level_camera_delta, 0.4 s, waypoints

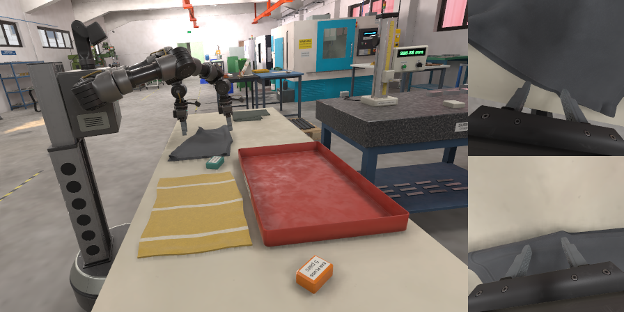R -47 366 1421, 8 100 1, 10 0 -100, 60. L -282 368 1398, 0 100 1, 10 1 -100, 60. Base. Camera 444, -2 35 94, 100 7 0

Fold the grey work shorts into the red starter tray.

R490541499499500509500 L504540500500500499500
